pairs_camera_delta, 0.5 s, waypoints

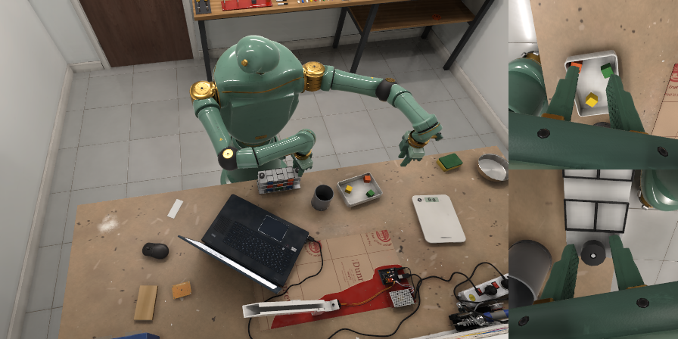R 189 1 1360, 0 53 85, -43 -76 48, 34. L 601 -39 1269, 0 53 85, -5 85 -53, 31. Base. Camera 2036, 0 -53 -85

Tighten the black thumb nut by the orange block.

R: position x=+1 y=+0 z=-2 rotation rx=+0.1 ry=-33.5 rz=-53.8 | L: position x=+0 y=+0 z=+0 | base forward=+0 left=+0 turn_left=+0.0
